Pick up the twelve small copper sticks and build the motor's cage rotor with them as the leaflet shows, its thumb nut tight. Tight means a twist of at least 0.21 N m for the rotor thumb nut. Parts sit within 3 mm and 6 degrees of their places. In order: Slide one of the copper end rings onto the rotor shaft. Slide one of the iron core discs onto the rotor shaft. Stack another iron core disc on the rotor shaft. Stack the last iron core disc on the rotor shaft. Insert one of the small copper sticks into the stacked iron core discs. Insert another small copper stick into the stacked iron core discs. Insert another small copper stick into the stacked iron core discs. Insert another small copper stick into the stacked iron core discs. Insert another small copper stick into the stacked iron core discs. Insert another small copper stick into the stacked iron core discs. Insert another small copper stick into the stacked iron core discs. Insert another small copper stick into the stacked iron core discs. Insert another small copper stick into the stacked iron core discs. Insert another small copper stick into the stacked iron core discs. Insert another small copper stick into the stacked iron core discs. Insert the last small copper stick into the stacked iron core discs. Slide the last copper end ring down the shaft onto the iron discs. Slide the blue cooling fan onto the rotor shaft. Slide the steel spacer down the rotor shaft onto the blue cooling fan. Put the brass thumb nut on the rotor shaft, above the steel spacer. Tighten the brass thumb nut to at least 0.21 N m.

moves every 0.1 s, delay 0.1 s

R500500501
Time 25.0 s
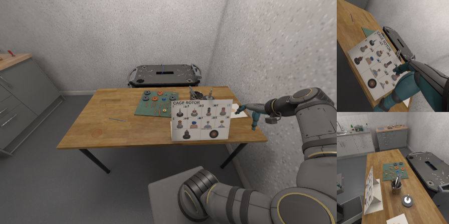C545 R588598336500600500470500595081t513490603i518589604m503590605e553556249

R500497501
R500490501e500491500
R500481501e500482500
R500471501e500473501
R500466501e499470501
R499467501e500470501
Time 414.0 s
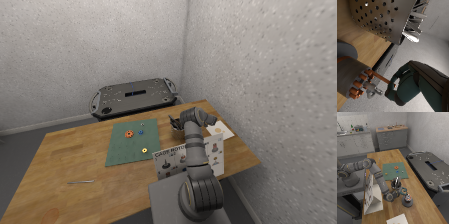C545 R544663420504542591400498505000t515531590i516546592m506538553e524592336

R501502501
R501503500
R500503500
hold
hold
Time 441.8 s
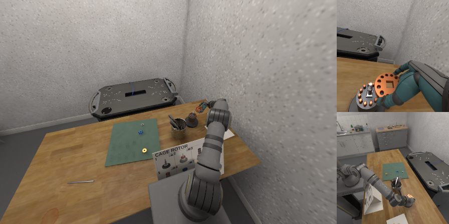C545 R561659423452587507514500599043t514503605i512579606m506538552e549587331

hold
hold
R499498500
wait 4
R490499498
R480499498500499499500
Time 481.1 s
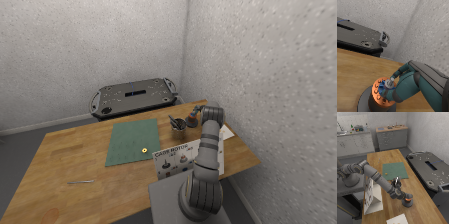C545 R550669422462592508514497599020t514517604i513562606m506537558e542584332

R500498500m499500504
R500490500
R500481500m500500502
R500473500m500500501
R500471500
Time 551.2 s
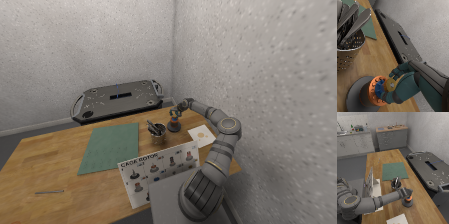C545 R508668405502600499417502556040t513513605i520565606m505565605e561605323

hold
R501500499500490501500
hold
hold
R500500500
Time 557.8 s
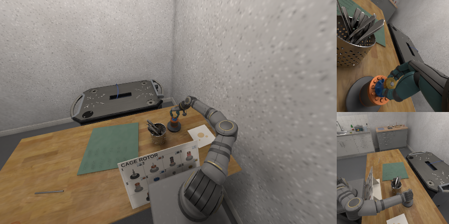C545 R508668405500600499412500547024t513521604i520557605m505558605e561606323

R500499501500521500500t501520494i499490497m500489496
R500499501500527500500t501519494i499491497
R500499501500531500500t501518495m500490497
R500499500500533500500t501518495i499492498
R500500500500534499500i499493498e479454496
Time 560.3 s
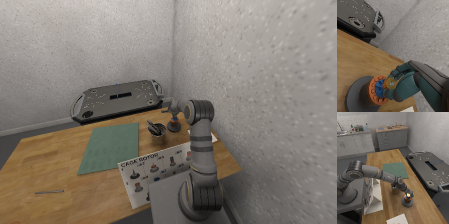C545 R508668405500600500534500594024t512521604i520557605m505558605e522573321

Ri498492497
Rt508518495
hold
Rt508520494i498491498
R501499499499503500500t508522493i498490497m500488495
R501499499499511500500
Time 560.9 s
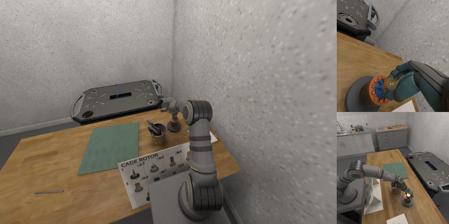C545 R508668405500600500540500592024t511521604i520557605m505558605e521573321

R501499499500516500500
R501499499500515500500
Rm499487495
Rt509522492
hold
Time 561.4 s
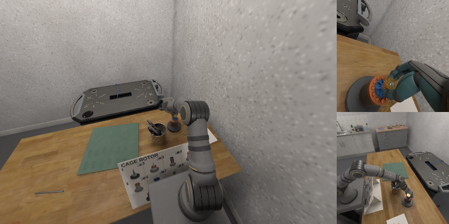C545 R508668405500600500552500585024t511521604i521556605m506558605e519574322

hold
R501499499500509500500
R501499499500516500500t510523492i498489497
R501499499500517500500
hold
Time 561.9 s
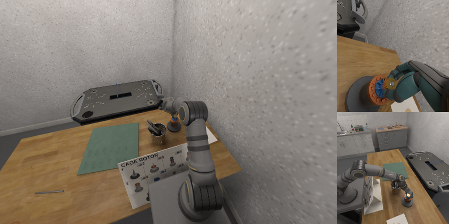C545 R508668405500600500561500579024t511521604i521556605m506558605e518576322

hold
Rt511522493i497490497
hold
hold
R501499499499509500500t511521493i497491497m499488495
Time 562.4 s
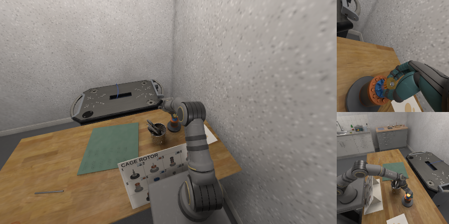C545 R508668405500600500565500576024t512521604i521556605m506558605e517576323

R501499499499516500500
R501499499500517500500t511520494
Rt511521493
Rt505520494i497490498m499486495
Rt502520493i497490497
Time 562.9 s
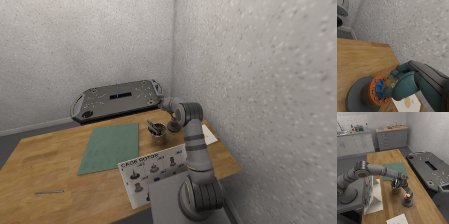C545 R508668405500600500575500566018t523526603i520555605m505558605e515579324

Rt496515495m499485494
Rt495513496
R503499496499502500500t494511497i499493498m500487495
R503499496499509500500t494511497i499494498
R503499496499515499500t493511496
R502500496499515499500t493511496m500488495
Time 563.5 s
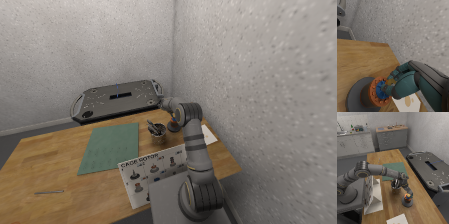C545 R508668405500600500578500563018t521525604i520554605m505558605e514580324

Rt493511496i499495498
Rt494513496i499496499
Rt495515496i499495499m499486495
Rt495516495m499486494
R503500496500501500500
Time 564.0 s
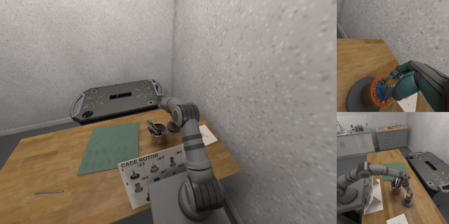C545 R508668405500600500584500554019t518525604i520553605m506559605e513582325

Rt494515495
Rt494514495
Rt493513496i499496499m499487495
Rt495510497i499497499m499490496
R503500495499498500500t498504499i500499500m500497499
R503500496499496500500t501500500i500501500m500501500
R503500496499491500500t500499500i500501500m500501500
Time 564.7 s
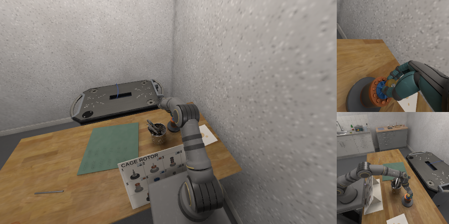C545 R508668405500600500584500554020t519524604i521554605m506560605e513581325

R503500496499485500500t499498500i499501500m500501500
R502500497499473500500t497498500i499501500m500502500
R501500498499463500500t496495500i499506500m500505500e519479489
R501500498500455500500t493492500i499509499
R500500499500451500500t492492500i499509499m499503500
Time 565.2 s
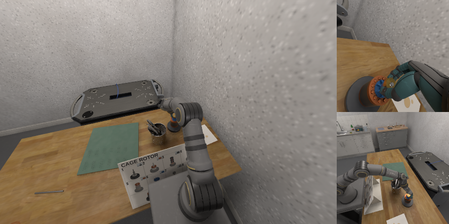C545 R509668405500600499567500575031t519519604i520560605m507563606e518576323

R500500499500452501500t492493500i500504500
R499500499500457501500t497498500
R500499499500470501500t500501500
Ri500499500
hold
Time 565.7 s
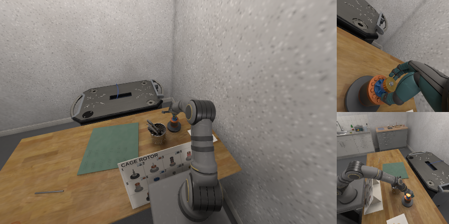C545 R508668405500600500518500598040t512513604i520566605m506565606e525572320

hold
R500500500500499500500
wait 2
Rt500502500i500497500m500497499
Rt500508500i500492500m500491499
Rt500503500i500496500m500496500
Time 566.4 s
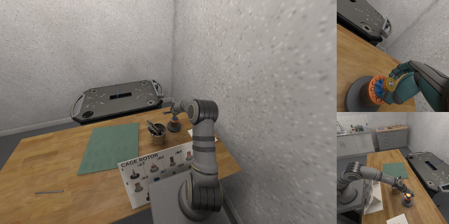C545 R508668405500600500514500599037t512514604i520564605m506564605e526572320

R499500500t501509499i499496499m500496499
Rt502519495i499492498m499492497
Rt503530489i498486496m499486495
R500499500t503529489i498485496m499486495
Rt504530488i498484495m500485494
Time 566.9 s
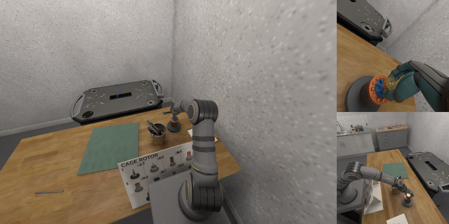C545 R508668405500600500514500599024t512522604i520558605m505558604e525572320

R501499500500501500500
R501499500500506500500i498485496
R500499500500511500500
R500499500500518500500
R500499500500522500500
R500499500500519500500
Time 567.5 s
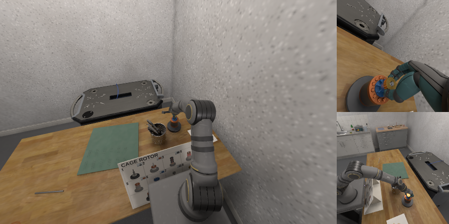C545 R508668405500600500529500596024t509522604i520558605m506558604e522572320

Rt508529489m499485495
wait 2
Rt511527489i498487496
Rt511526490i498488496
R501500500500502500500m498485494
R501500500500509500500t511526490e499503502
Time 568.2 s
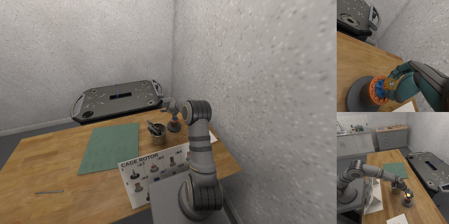C545 R508668405500600500538500592024t508522604i520557605m506559605e521573321

R501500500500516500500m499486495
R501499500500516500500
Rt513527490
hold
Rm498485494
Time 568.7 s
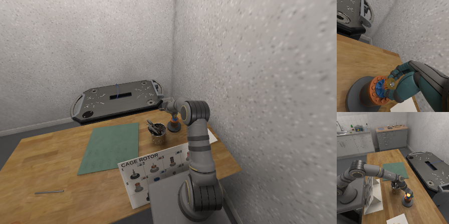C545 R508668405500600500550500586024t512522604i520556605m506559605e519574322

R502500499
hold
R503500499500502500500
R503500499500509500500
R503500499499516500500
R502500499499516500500
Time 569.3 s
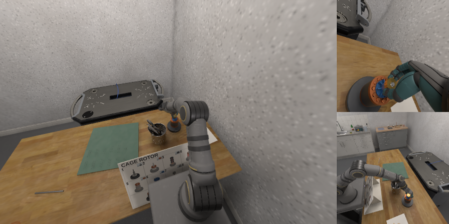C545 R508668405500600500556500583023t513522604i520556605m504559605e519575322

hold
hold
hold
R502500499500502500500
hold
hold
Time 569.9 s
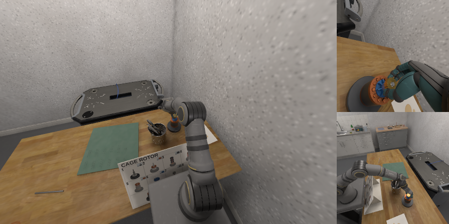C545 R508668405500600500563500578023t512522604i521556605m504559605e517576323

R502500499500510500500
R502500499500517499500
R502500499500517499500
hold
hold
hold
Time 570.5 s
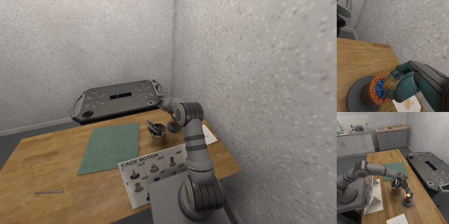C545 R508668405500600500573500568023t510522604i521556604m504559605e515578324

Ri497489497m501483494
R503499497t503524490m501483493
Rt501518493i498492497m500487495
Rt500507498i499497499m499495498
Rt500499500i500501500m499500500
Rt500499500i500501500m499501500
Rt500498500i500502500m499501500
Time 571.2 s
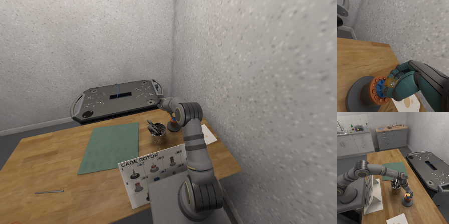C545 R508668405501600500574500567025t517522604i521558605m504561605e515578324

Rt500498500i499501500m499502500
Rt499493500i499505500m500505500
Rt497488500i499510500m501509500
Rt496489500i499511500m501506500
Rt497494500i500506500m501503500
